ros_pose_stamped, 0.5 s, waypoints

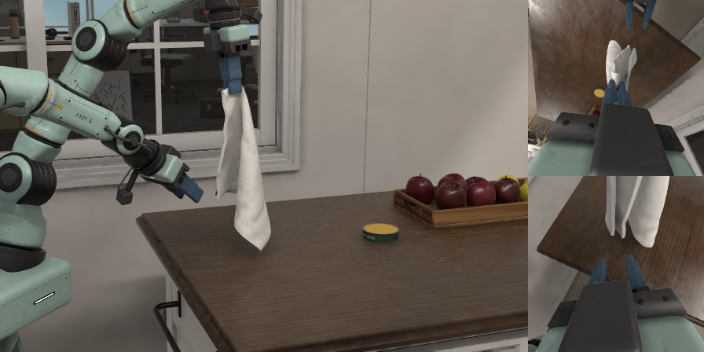R 323 272 154, 19 74 -65, 97 -24 0, 36. L 388 344 364, 11 5 -99, -89 45 -7, 5. Camera 1193 -1157 617, -43 87 -25, 90 44 1
right_pose: {position: {x: 0.3233, y: 0.2717, z: 0.1538}, orientation: {x: -0.716, y: -0.559, z: -0.330, w: 0.257}}
right_gripper: {position: 0.0358}
left_pose: {position: {x: 0.3879, y: 0.3441, z: 0.3641}, orientation: {x: -0.523, y: 0.850, z: -0.006, w: 0.059}}
left_gripper: {position: 0.0046}

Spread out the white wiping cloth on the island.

right_pose: {position: {x: 0.3272, y: 0.2761, z: 0.1527}, orientation: {x: -0.709, y: -0.563, z: -0.332, w: 0.264}}
left_pose: {position: {x: 0.3887, y: 0.3417, z: 0.3641}, orientation: {x: -0.474, y: 0.878, z: -0.004, w: 0.063}}
left_gripper: {position: 0.0000}
